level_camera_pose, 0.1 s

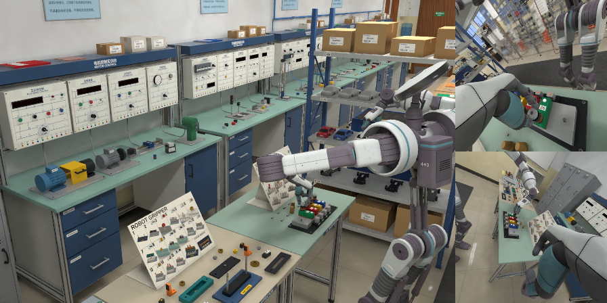R 882 785 2517, 0 100 0, -93 0 -36, 22, tips 24 29 133, 25 88 135, 9 54 92. L 414 1055 2112, 1 100 0, -98 1 -18, 0, tips 7 -45 153, 38 -71 155, 9 -54 87. Base. Camera 1169, 0 34 94, 100 0 0
R720696879500600500407500464022t500500500i500500500m500500500 L603764778501600500402501482000t500500500i500500500m500500500 B500500500

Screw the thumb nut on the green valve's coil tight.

Rm500499500 Lt496503500i504498500
